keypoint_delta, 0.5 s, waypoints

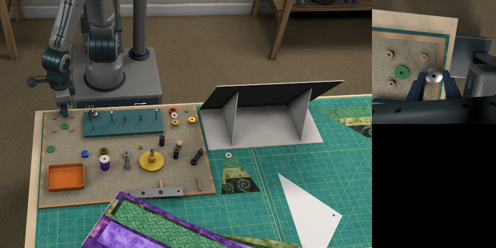R -319 1192 1102, 0 100 0, -33 0 94, 31. Base. Camera 1223, 7 74 67, 100 -9 0

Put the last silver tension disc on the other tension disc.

R590434485499499503502499495 B500500500
